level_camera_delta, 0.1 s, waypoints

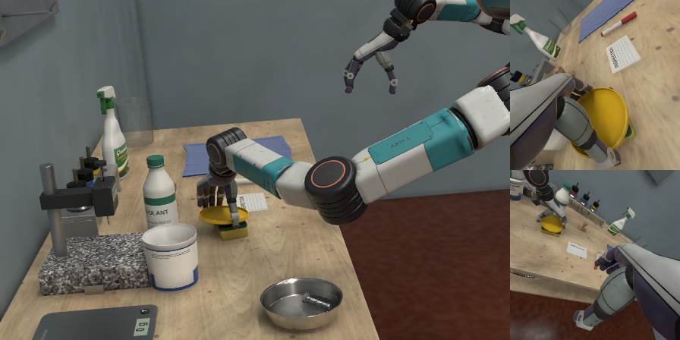R 241 424 1807, 0 100 0, -95 0 31, 89, tips 15 -4 122, 21 99 120, 4 100 123, -12 100 119, -29 98 100. L -119 668 1682, 0 100 0, 38 0 -93, 93, tips 16 17 119, 22 -110 117, 4 -109 122, -13 -107 118, -28 -99 100. Camera 714, -2 32 95, 100 7 0

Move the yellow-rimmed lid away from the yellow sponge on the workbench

R500499499500499500501t500500500i500500500m500500500r500500500l500500500 L504469488501500499500t498487503i499512504m500507502r501505502l500500499
